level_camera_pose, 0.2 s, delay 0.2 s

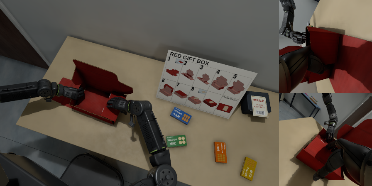R -118 946 308, -21 97 9, -90 -23 38, 81, tips 12 -10 103, 18 90 104, 4 91 105, -10 90 102, -23 86 87. L -339 1005 426, 31 79 53, -86 0 51, 0, tips 12 -34 103, 16 -44 105, 3 -43 105, -10 -42 102, -23 -41 92. Base. Camera 1027, 0 92 39, 100 0 0
R471737327479597509410477538081t500500500i500500500m500500500r500500500l500500500 L415751356531579553414500551000t500500500i500500500m500500500r500500500l500500500 B500500500

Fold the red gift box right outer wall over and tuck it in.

R470737328479597509410478538060t500516501i500486501m499487500r500487500l500491504 L415752357531579552414500551000t504472485i500518491m501508495r500502499l500501500
